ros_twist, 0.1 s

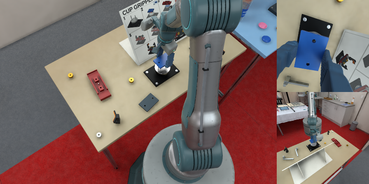R 518 -111 120, 11 2 -99, 96 25 11, 55. Base. Camera -38 217 991, 42 -16 -89, -36 -93 0

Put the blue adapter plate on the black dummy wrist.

twist: {linear: {x: -0.003, y: 0.002, z: -0.018}, angular: {x: 0.00, y: 0.00, z: 0.00}}
gripper: {position: 0.045}
cmd_vel: {linear: {x: 0.000, y: 0.000}, angular: {z: 0.00}}
